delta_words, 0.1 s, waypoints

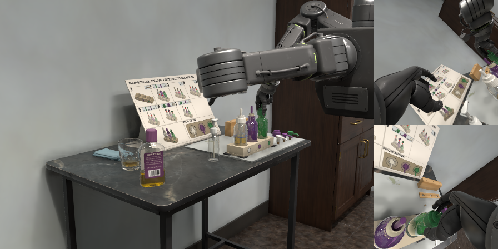R 285 250 1459, 0 100 0, -7 0 100, 44, tips 13 11 104, 20 68 106, 5 67 105, -8 34 56, -18 33 50. L 82 175 1279, -7 77 64, 8 64 -76, 25, tips 6 -21 104, 17 -79 105, 5 -37 53, -9 -36 47, -17 -35 42. Base. Camera 397, 0 20 98, 100 1 0

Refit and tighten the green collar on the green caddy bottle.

R up 1 near 1 tipaway 0 close 5t500504500i500496499m500496500r500500500l501500500 L right 0 open 1t500500500i500500500m500500500r501502500l500501501 B500500500
